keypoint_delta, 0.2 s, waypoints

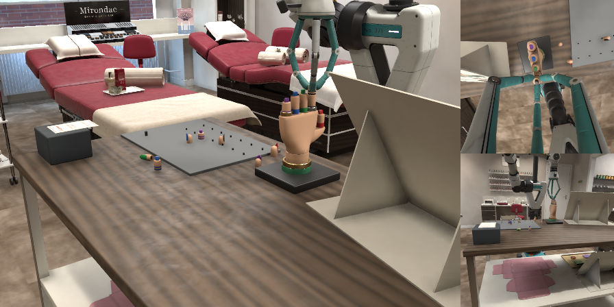R 177 216 1062, -1 100 -2, 11 2 99, 12, tips 0 -14 198, 10 6 197, -10 6 197. Base. Camera 1285, -1 33 94, 100 2 0

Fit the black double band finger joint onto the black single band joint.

R499500499502500513499499490t500511497i484492494m514492495 B500500500
